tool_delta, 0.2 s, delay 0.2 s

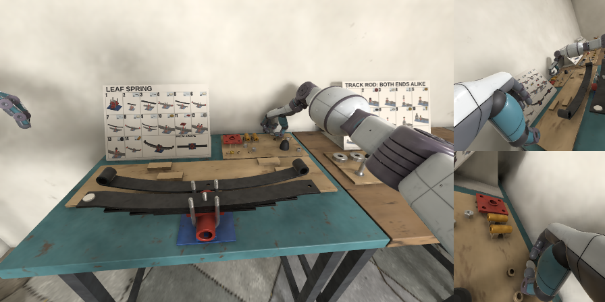R 230 387 805, -5 100 4, -76 -6 65, 10, tips 24 37 133, 26 80 136, 9 54 93. L -497 166 353, 38 89 24, -52 43 -74, 56, tips 21 -19 153, 30 -96 155, 6 -96 155. Base. Head -4 31. Camera 400, 0 52 86, 100 0 0

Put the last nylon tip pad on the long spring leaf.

R500500500500500500494t500503500i501494500m500500500 L500500500500500500499t500500500i500500500 B500500500
